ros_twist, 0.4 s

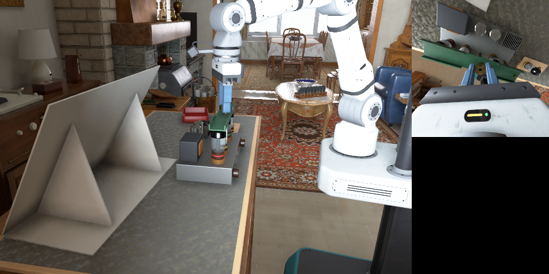R 436 411 1099, 1 0 -100, 53 -85 1, 25. Camera 201 1258 1333, 30 -89 -34, -95 -32 0

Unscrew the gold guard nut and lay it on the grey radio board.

twist: {linear: {x: -0.004, y: 0.018, z: 0.033}, angular: {x: 0.00, y: 0.00, z: -0.02}}
gripper: {position: 0.017}
